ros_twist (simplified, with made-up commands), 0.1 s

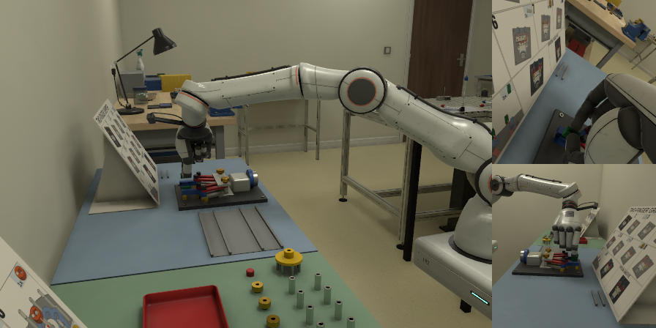R 676 -534 879, 4 -5 -100, -15 -99 4, 0, tips 25 52 154, 26 80 156, 9 64 89, -15 61 80, -31 59 73. Base. Camera 853 691 1264, -28 -92 -28, -96 29 -2

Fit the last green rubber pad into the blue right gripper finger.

twist: {linear: {x: 0.005, y: 0.003, z: -0.026}, angular: {x: 0.00, y: 0.00, z: 0.04}}
gripper: {position: 0.000}
thumb: {thumb_x: 0.000, thumb_y: 0.000, thumb_z: 0.000}
index: {index_x: 0.000, index_y: 0.000, index_z: 0.000}
middle: {middle_x: 0.000, middle_y: 0.000, middle_z: 0.000}
ring: {ring_x: 0.000, ring_y: 0.000, ring_z: 0.000}
little: {little_x: 0.000, little_y: 0.000, little_z: 0.000}
cmd_vel: {linear: {x: 0.000, y: 0.000}, angular: {z: 0.00}}
